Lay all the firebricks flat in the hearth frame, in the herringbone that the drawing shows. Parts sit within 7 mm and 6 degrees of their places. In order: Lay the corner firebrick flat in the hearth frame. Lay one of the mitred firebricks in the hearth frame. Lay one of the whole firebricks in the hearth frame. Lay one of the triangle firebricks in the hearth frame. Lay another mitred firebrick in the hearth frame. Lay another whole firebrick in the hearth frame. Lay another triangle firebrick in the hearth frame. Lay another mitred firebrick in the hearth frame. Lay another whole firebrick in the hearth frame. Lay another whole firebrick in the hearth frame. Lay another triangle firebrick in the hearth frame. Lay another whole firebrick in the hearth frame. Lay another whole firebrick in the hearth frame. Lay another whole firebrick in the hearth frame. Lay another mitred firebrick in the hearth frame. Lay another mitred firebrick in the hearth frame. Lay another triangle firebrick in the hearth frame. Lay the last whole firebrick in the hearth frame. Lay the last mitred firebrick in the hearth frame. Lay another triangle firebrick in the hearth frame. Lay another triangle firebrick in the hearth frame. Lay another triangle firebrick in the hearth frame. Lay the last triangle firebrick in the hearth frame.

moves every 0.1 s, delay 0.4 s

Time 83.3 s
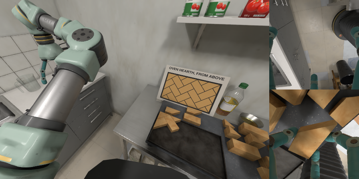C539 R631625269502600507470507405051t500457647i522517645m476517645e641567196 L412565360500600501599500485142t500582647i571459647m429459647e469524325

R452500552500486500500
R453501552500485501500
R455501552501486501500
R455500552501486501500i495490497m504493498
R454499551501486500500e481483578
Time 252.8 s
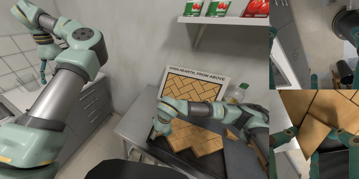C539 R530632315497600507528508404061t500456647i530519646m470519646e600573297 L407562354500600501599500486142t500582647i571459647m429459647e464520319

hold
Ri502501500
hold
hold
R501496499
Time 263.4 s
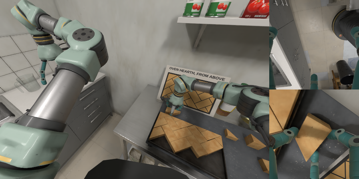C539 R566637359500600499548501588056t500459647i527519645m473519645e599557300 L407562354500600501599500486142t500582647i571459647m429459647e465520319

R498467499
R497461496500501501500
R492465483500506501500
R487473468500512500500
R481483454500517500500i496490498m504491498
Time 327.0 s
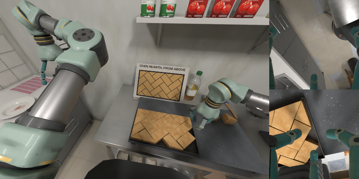C538 R595618330498600500555501416050t500466646i529517646m472516646e635553272 L411560361500600501599500485142t500582647i571459647m429459647e469518325

R547497523501480500500t500503501i498499501m501499501
R541497520501481500500t500499500i501500500m500500501
R537499518501483500500t500503499i496498499m505497499
R531503515501486499500t500503500i498499500m502499500
R525507511501489499500t500502500i497499500m503499499
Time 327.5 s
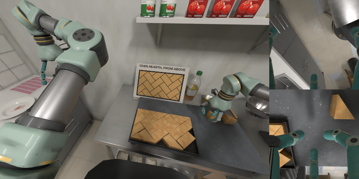C538 R615618340499600500576501435042t500470646i525515646m475514646e634551272 L411560361500600501599500485142t500582647i571459647m429459647e469518325

R516511507t500505499i493496498m507496498
R509512503500496499500t500501500i499500500m501499500
R503510501t500504499i496497499m504497499
R500507500t500499501i503502501m496503501
Ri503501501
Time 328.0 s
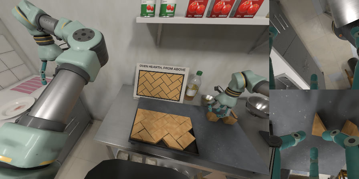C538 R629619346499600500587501451036t500473646i522513646m479512646e632551276 L411560361500600501599500485142t500582647i571459647m429459647e469518325

Rt500498501m496503501
Ri502501501m498501501
hold
hold
hold
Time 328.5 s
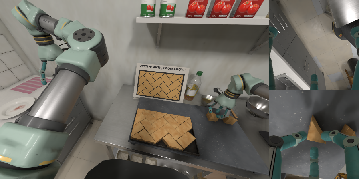C538 R631623347499600500588501453034t500475646i521512646m479513646e631553277 L411560361500600501599500485142t500582647i571459647m429459647e469518325

R498498499
R497497499
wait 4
R499500499
R498502499
R498504499
R498505499
R499505499
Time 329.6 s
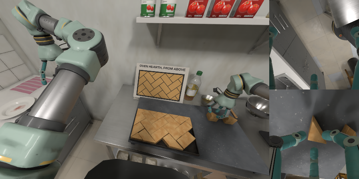C538 R630623347499600500588501453036t500474646i523513647m477513647e631553277 L411560361500600501599500485142t500582647i571459647m429459647e469518325

R499505499
R499505499
R499506499
R499506499
R499506499
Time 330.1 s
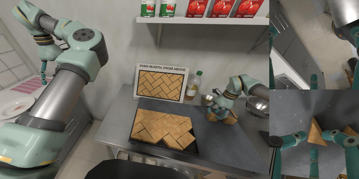C538 R630625347499600500588501453036t500474646i523513647m478513647e631554278 L411560361500600501599500485142t500582647i571459647m429459647e469518325

hold
R498502499
hold
hold
hold
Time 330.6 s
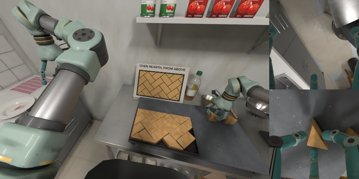C538 R630628347499600500588501453036t500474646i523513647m478513647e630555278 L411560361500600501599500485142t500582647i571459647m429459647e469518325

hold
Rt500505500i496498500m504497500
hold
Rt500505500i496498500m505497500
Rt500505500i495497500m505498500
Rt500505500i499500500m502499500
Rt500501500i498499499m502499499
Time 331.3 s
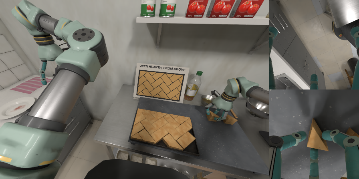C538 R630628347499600500588501453035t500475646i522513647m478513647e630556278 L411560361500600501599500485142t500582647i571459647m429459647e469518325

Rt500503498i494496497m506496497
Rt500506497i489494495m511494495
Rt500506497i491495496m509495496
hold
hold
hold
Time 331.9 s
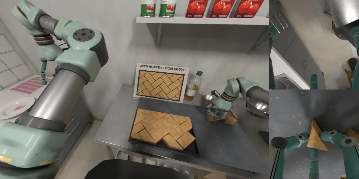C538 R630629347499600500588501453024t500481646i519510647m483509647e630556278 L411560361500600501599500485142t500582647i571459647m429459647e469518325

R499494499
R499490499
R498482498
R497476497
R492474494500504500500
R487476491500509500500
R479482489500515500500
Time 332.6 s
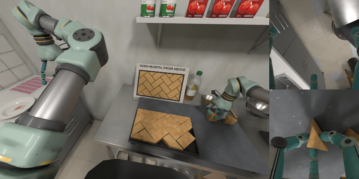C538 R630627347499600500588501453024t500481646i519510647m483509647e630555278 L411560361500600501599500485142t500582647i571459647m429459647e469518325

R474489487500519500500
R469495485500523500500t500506497i490495495m510496495
R465498484500525501500t500507497i489494495m511495495
R463499482500526501500t500508497i488494495m512495495
R463498482500527501500
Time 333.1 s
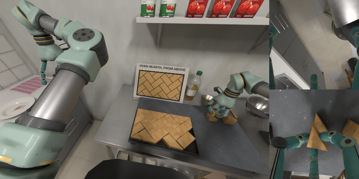C538 R625620345499600500582501443024t500481646i519510647m483509647e632551275 L411560361500600501599500485142t500582647i571459647m429459647e469518325

R463498482499527500500
R463498483499528500500
R463499483499527500500
R462499483500527500500
R463499482500527500500
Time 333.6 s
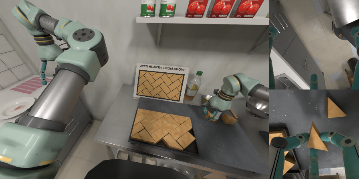C538 R613619339499600501559501419024t500482646i519511647m483510647e634552272 L411560361500600501599500485142t500582647i571459647m429459647e469518325

R462498482500528500500
R463498482500528500500
R463499482500528500500
R462499482500527500500
R462499482500527500500
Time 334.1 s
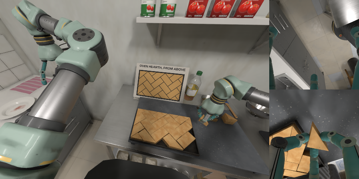C538 R599620334499600500528501404024t500482646i519511647m483510647e634554272 L411560361500600501599500485142t500582647i571459647m429459647e469518325

R461499483500527501500
R462501483499527501500
R462500483499527501500
R463499483499528500500
R463499483500528500500
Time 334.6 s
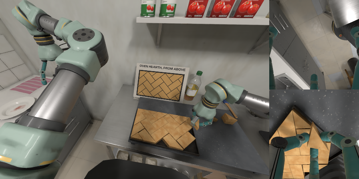C538 R585620328499600501493501400024t500482646i519511647m483510647e632557275 L411560361500600501599500485142t500582647i571459647m429459647e469518325

R463499482500528500500
R463500482500527500500
R464500483500527500500e484510519
R464500483500527500500
R464499483500527500500
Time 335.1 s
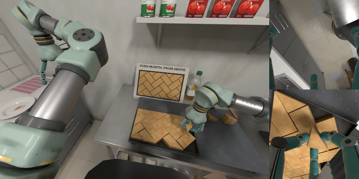C538 R571620322499600501459500409024t500482646i519511647m483510647e629561280 L411560361500600501599500485142t500582647i571459647m429459647e469518325

R463498482500527500500
R464497483500527500500
R466498483500526500500
R468499483499524500500
R470499485499522500500
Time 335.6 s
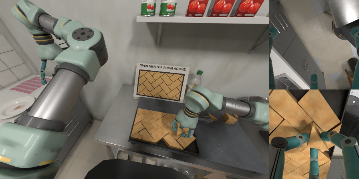C538 R558620317500600501430500428024t500482646i519511647m483510647e623564287 L411559361500600501599500485142t500582647i571459647m429459647e469518325

R472499487500520500500
R475499489500518500500
R478500489500516500500
R481503491500514500500
R485507493500511500500
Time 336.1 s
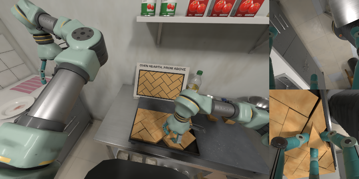C538 R548619312500600501413500451024t500482646i519511647m483510647e616568293 L411559361500600501599500485142t500582647i571459647m429459647e469518325

R490510495500508500500
R494512496i487494494m511496495
R498511497
R500509498
hold
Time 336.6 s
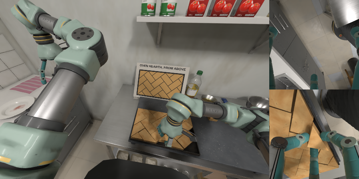C538 R540621309500600501405501468024t500482646i519511647m483510647e609573298 L411559361500600501599500485142t500582647i571459647m429459647e469518325

hold
hold
hold
hold
hold
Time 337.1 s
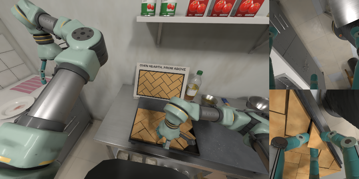C538 R539625309500600500404500471023t500482646i519511647m483510647e608576297 L411559361500600501599500485142t500582647i571459647m429459647e469518325

R500499499
R501499500
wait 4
R499500499
R499501499
R498503500501501500500
R499504500
R499504500
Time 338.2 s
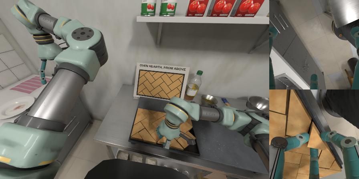C538 R540625309500600501404500471023t500482646i519511647m483510647e608576297 L411559361500600501599500485142t500582647i571459647m429459647e469518325

R499504500500501500500
R499503500
R500503500
R500502501
R500502501
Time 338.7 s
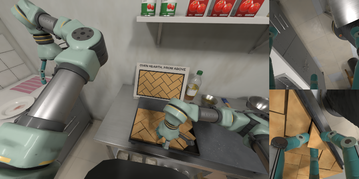C538 R539627309500600501404501472023t500482646i519511647m483510647e608577297 L411559361500600501599500485142t500582647i571459647m429459647e469518325

R501502501
R501502500
R501502499
hold
hold
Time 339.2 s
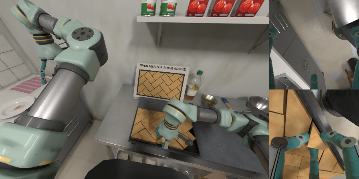C538 R539628310500600501404501472023t500482646i519511647m483510647e608578297 L411559361500600501599500485142t500582647i571459647m429459647e469518325

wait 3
R499499499
hold
Rt501505498i490495496m508497497
R499499499t500502499i497498499m503499499
Rt500499500i501500500m499500500
Rt500498500i502501500m498501500
Rt500497500i502502500m497502500
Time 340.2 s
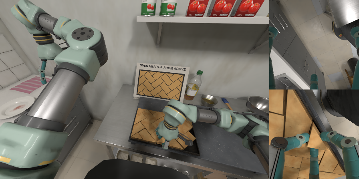C538 R539629310500600501404501472023t500482646i519511647m483510647e608579296 L411559361500600501599500485142t500582647i571459647m429459647e469518325

Rt500496500i503502500m497502500
Rt500494500m496502500
hold
hold
Ri500500499
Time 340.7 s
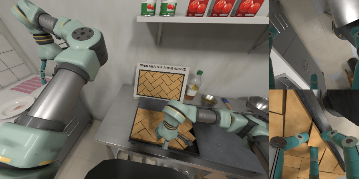C538 R539629310500600501404501472030t500479646i521512647m480511647e608579297 L411559361500600501599500485142t500582647i571459647m429459647e469518325

R500499499
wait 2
R500497499
R499494499
R500489499
R500484499
R500482499
R500483499
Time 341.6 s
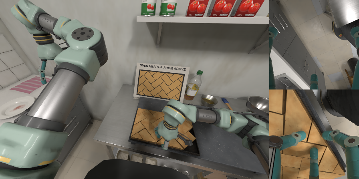C538 R539629310500600501404501472037t500474646i523513646m477513647e608579297 L411559361500600501599500485142t500582647i571459647m429459647e469518325

R500487499
R500491499
R500494499
hold
hold
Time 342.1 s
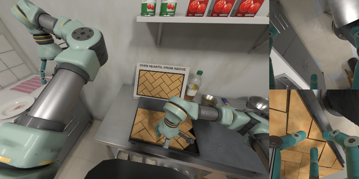C538 R539624310500600501404501472037t500474646i523513646m477513647e608575298 L411559361500600501599500485142t500582647i571459647m429459647e469518325

hold
R502495500
R505493502
R513493505500499500500
R522496509500498500500
R532499513500497500500
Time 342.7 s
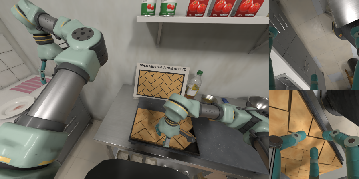C538 R539622311500600501404501472037t500474646i523513646m477513647e608574298 L411559361500600501599500485142t500582647i571459647m429459647e469518325

R541500517500496500500
R551500521500495500500
R558499524501495500500
R563498524501495500500
R565498524501495500500
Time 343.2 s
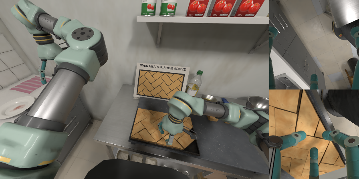C538 R546621314500600501405500470037t500474646i523513646m477513647e615571294 L411559361500600501599500485142t500582647i571459647m429459647e469518325

R564498524500494500500
R564498526500494500500
R563497527500494499500
R564498528501495499500
R563498528501495499500
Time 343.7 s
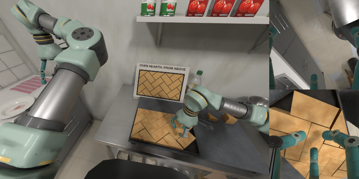C538 R565621321500600501406500465037t500474646i523513646m477513647e625568284 L411559361500600501599500485142t500582647i571459647m429459647e469518325

R563499528501495500500m501500499
R563499526500494500500m500500499
R563499525500494500500
R560499524500495499500
R556498523501495499500
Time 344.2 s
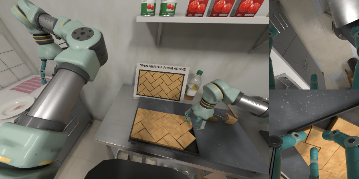C538 R589621332500600501409500458037t500474646i523513646m477513647e632563275 L411559361500600501599500485142t500582647i571459647m429459647e469518325

R550498522501496499500
R545497520501496499500
R540497518501496499500
R535500515
R526507510
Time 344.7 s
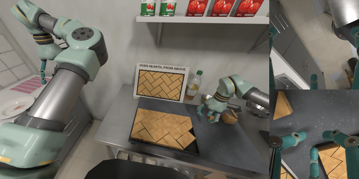C538 R614621342499600500413500451037t500474646i523513646m477513646e633560274 L411559361500600501599500485142t500582647i571459647m429459647e468518325

R517514505
R508517502500499500500
R503516500
R500511500
R499507499
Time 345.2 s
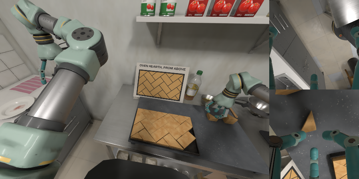C538 R627622348500600501415500448037t500474646i523513646m477513646e631559276 L411559361500600501599500485142t500582647i571459647m429459647e468518325

hold
hold
R499499499
hold
hold
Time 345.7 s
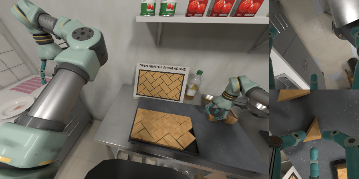C538 R629627349499600501415500447037t500474646i523513646m477513646e630562277 L411559361500600501599500485142t500582647i571459647m429459647e468518325

hold
hold
hold
R498498498
hold
R498497498
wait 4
R499500499
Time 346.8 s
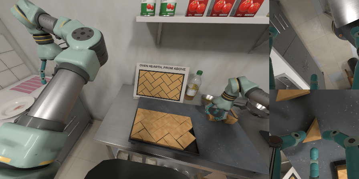C538 R629628349500600501415500447037t500474646i523513646m477513646e630562277 L411559361500600501599500485142t500582647i571459647m429459647e468518325

R500502498500500499500
R500505498
R500506498
R499507498
R499506498
R499506497
R499507497
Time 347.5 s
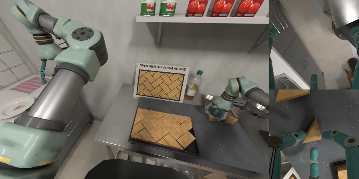C538 R630628349500600501415500447037t500474646i523513646m477513646e630563277 L411559361500600501599500485142t500582647i571459647m429459647e468518325

R499507498
R499507499
R498505499
hold
hold
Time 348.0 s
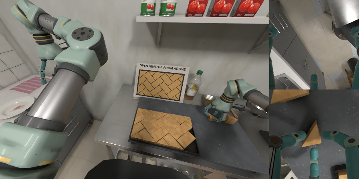C538 R630632348500600501415501447037t500474646i523513646m477513646e630564277 L411559361500600501599500485142t500582647i571459647m429459647e468518325

hold
hold
Rt500504500i496498500m503498500
R499498499
Rt500504500
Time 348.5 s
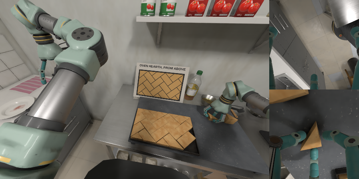C538 R630634348500600501415501447037t500474646i523513646m477513646e630565277 L411559361500600501599500485142t500582647i571459647m429459647e468518325

Rt500504500i496498500m503498500
Rt500504500i496498500m503498500
Rt500504500i496498500
Rt500501500i499499500m501500500
Rt500504498i495496497m505497498
Rt500507497i491494495m509495496
